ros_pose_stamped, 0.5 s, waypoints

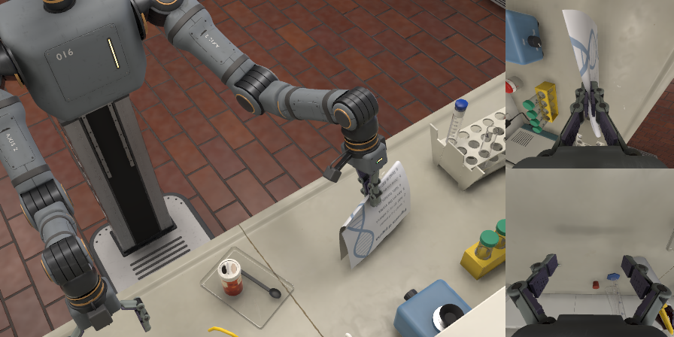R 642 -217 1016, 27 0 -96, 0 100 0, 106. L 662 364 1036, 26 6 -96, -96 -14 -26, 2. Camera 1173 -160 2029, -56 28 -78, 53 84 -8
right_pose: {position: {x: 0.6423, y: -0.2171, z: 1.0162}, orientation: {x: 0.000, y: 0.991, z: -0.002, w: 0.137}}
right_gripper: {position: 0.1059}
left_pose: {position: {x: 0.6621, y: 0.3640, z: 1.0363}, orientation: {x: -0.750, y: 0.648, z: -0.079, w: 0.107}}
left_gripper: {position: 0.0015}

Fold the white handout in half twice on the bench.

right_pose: {position: {x: 0.6422, y: -0.2172, z: 1.0163}, orientation: {x: 0.000, y: 0.990, z: -0.002, w: 0.138}}
right_gripper: {position: 0.1060}
left_pose: {position: {x: 0.6995, y: 0.3825, z: 1.0272}, orientation: {x: -0.722, y: 0.569, z: -0.237, w: 0.314}}
left_gripper: {position: 0.0000}
